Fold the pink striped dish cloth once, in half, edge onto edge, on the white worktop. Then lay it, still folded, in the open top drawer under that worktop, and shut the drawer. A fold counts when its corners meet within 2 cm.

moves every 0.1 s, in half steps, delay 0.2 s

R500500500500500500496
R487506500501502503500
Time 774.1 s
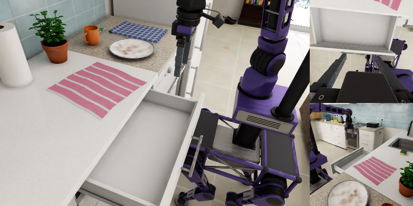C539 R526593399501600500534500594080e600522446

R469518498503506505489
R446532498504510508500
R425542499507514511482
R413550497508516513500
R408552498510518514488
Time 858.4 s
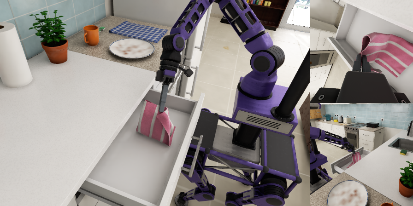C539 R513637397487574434490565575003e570552503

R497500503472518495500
R496500505472518495500
R496500507472518495500
R496500507474518496500
R496500505480514496500
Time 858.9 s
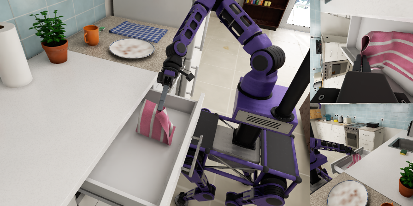C539 R512637398477555420506583556003e571565516

R497500501486510498500
R497500501492506499500
R499500502
hold
hold
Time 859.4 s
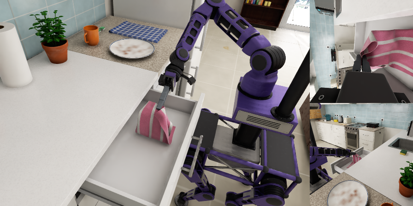C539 R511637399469542415514591540003e572576524

hold
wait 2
R500500500501500498500
R501502498508500496500
R499502496514500494500
R499502496524500491500
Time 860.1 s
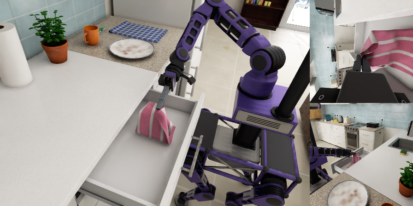C539 R511637400469543415515590541003e572576524

R499502496531500489500
R500500494533500488500
R499500496535500488500
R499500496535500488500e511420401
R499498496535502488500
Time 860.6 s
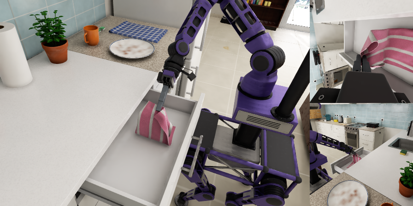C539 R511637398474566429523575562003e573553507

R499498497534502486500
R501498496534500486500
R501498496535500488500
R501496496535500488500
R501496498535500488500
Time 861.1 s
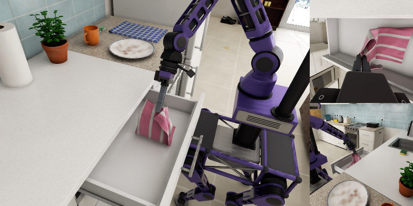C539 R511637397484588455530548582003e575537481

R498496499533502488500
R501496498535502488500
R501498498535500488500
R501498498535500488500
R501498498535500488500
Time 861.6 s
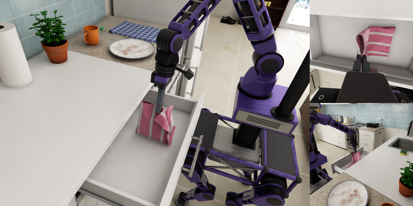C539 R511636396495599486534515593003e573535462

R501498496533500488500e461534450
R501500496533500488500
R501502496536500486500
R502502494536500486500
R501502496533500488500
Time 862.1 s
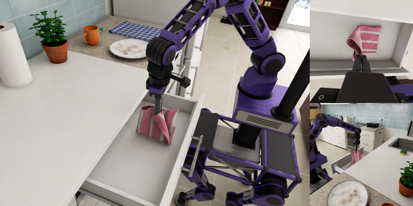C539 R511636396507598518534481592003e564542448

R503500497533500488500
R501500496535500488500
R501500496535500488500
R501500496533500488500
R501500496533500488500
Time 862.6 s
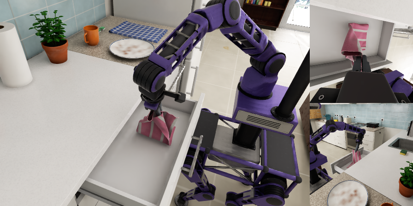C539 R512636395518586548530448580003e556556430

R501500496526500490500
R501500496516500495500e505534458
R502502501512500495500e515520459
R504508501513500492500e526524445
R502506501513502494500e536526432
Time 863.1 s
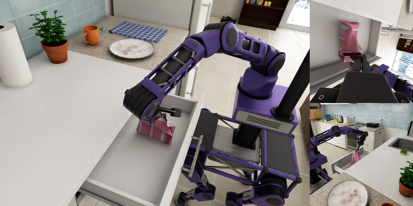C539 R512636394525570566524429566003e554571415

R500494494511500499500e543524432
R497490495508498501500e539524443
R499492497e530520457
R498496499e517512478
hold
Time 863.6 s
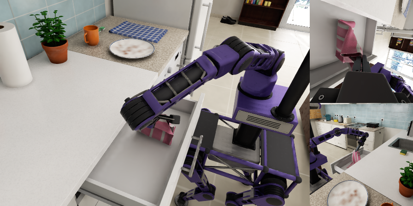C539 R512636393527563573522422559003e563578399

hold
hold
hold
hold
hold
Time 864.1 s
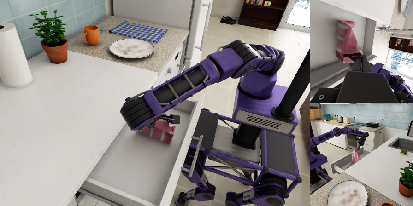C539 R512636393527563573522422559003e566579396

hold
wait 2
R494514487495500503500
R486528472488500505500
R480538464484500505500
R477540461481500507500
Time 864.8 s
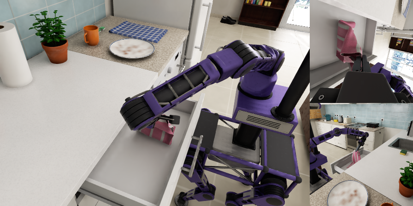C539 R511637392527564572523423560003e565580396

R479540460479500508500
R481538462480500508500
R483534467483500507500
R484532472483500507500
R485526474481500507500
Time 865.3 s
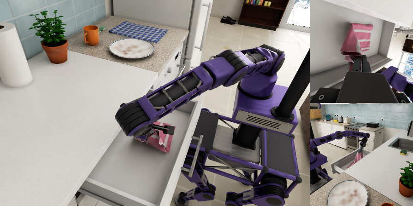C539 R506647382522577560527436572003e561589397

R487526475483500507500
R486526477486500506500
R490522478486498504500
R494512487491500503500
hold
